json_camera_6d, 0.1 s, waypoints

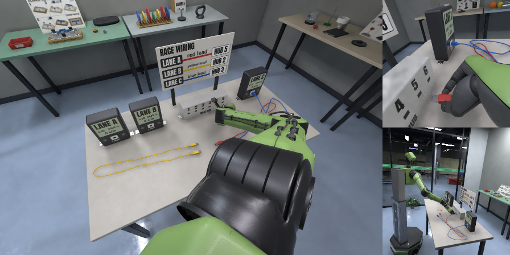R 175 -101 927, -27 0 96, 90 -35 26, 2, tips 9 34 123, 16 57 126, 7 45 63, -10 43 56. Base. Head -54 52. Camera 725, 0 -62 -78
{"arm": {"position": [0.175, -0.101, 0.927], "rotation": [-0.343, -0.935, -0.093, 0.899, -0.355, 0.256], "gripper": 0.002, "thumb": [0.009, 0.034, 0.123], "index": [0.016, 0.057, 0.126], "middle": [0.007, 0.045, 0.063], "ring": [-0.010, 0.043, 0.056]}, "base": [0.000, 0.000, 0.000], "head": [-0.948, 0.901]}

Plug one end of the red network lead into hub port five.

{"arm": {"position": [0.175, -0.103, 0.929], "rotation": [-0.319, -0.943, -0.093, 0.911, -0.332, 0.246], "gripper": 0.000, "thumb": [0.014, 0.047, 0.120], "index": [0.018, 0.045, 0.121], "middle": [0.007, 0.045, 0.063], "ring": [-0.010, 0.043, 0.057]}, "base": [0.000, 0.000, 0.001], "head": [-0.948, 0.901]}
